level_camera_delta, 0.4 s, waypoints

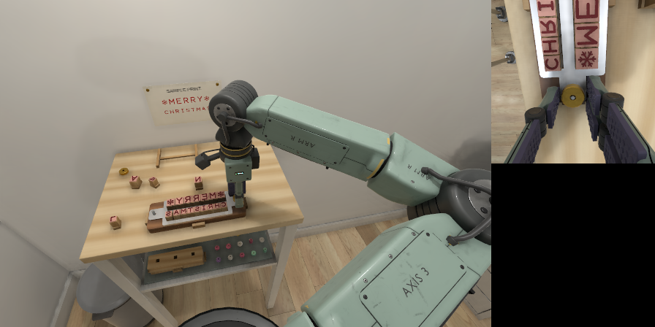R -19 432 347, 0 100 0, -16 0 99, 30. Base. Camera 476, 0 68 73, 100 0 0

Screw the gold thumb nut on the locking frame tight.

R499500500500500500491 B500500500
